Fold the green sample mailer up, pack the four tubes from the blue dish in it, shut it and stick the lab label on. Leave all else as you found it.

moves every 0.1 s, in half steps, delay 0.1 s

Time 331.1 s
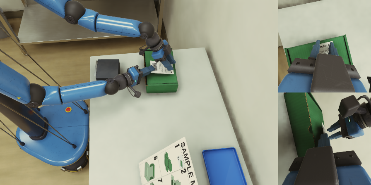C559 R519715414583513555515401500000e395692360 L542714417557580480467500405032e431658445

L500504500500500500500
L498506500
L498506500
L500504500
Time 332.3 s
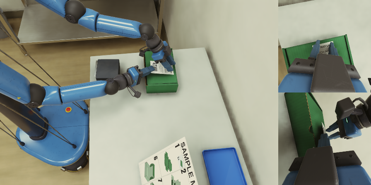C559 R519715414583513555515401501000e395692360 L542716417557580480468500405032e432657445

hold
R498498500
hold
L498500502
L498502502
hold
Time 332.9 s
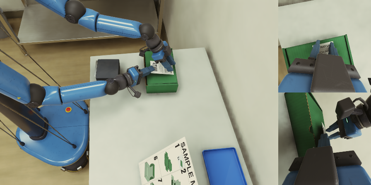C559 R519715414583513555515401501000e395692360 L542716417557580480467500405032e431657445

L498504500
hold
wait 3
R500498500500500500514
R500496500500500500509
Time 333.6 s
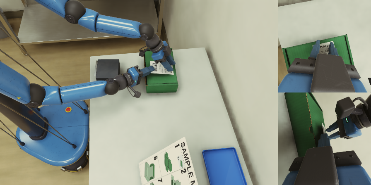C559 R519715414583513555515401501000e395692360 L542716417557580480468500405032e431657445

hold
hold
hold
hold
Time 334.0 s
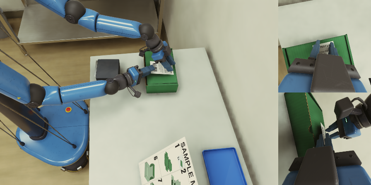C559 R519715414583513555515401501008e395692360 L542716417557580480468500405032e431657445

R494498499 L500504500
R490498499
R486496501
R486494501
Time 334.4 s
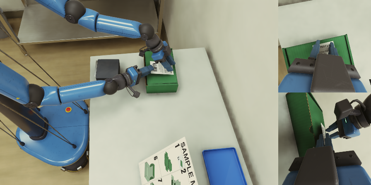C559 R517714414583513555515401501008e393692360 L542716417557580480467500405032e432657445

R484498498
R482498498
R482496498
R482496496
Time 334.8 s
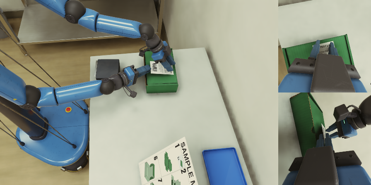C559 R513713414583513555515401501008e389693359 L542717417556580480467500405032e432657445

R483498492
R483496490
R485498488 L500500500
R487496487 L500502500
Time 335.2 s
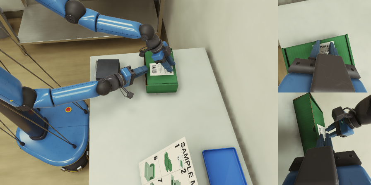C559 R510713412583513555515401501008e386694358 L542717417557580480467500405032e432657445

hold
hold
L500504500
hold
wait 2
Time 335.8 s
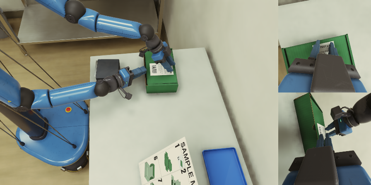C559 R509713411583513555515401501008e384694357 L542717417557580481467500405032e432657445

hold
hold
R502502498
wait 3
R496484483499500506517 L500508500
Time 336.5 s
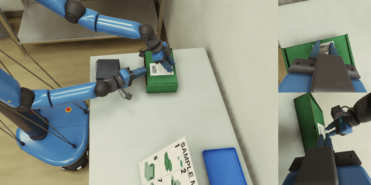C559 R509713410583513555515401501008e384694357 L542717417557580481468500405032e432657445

R492468465499500514532 L500510500
R490466457498500516500 L500512500
R492468457499500514540 L500514500
R494470457499500514527
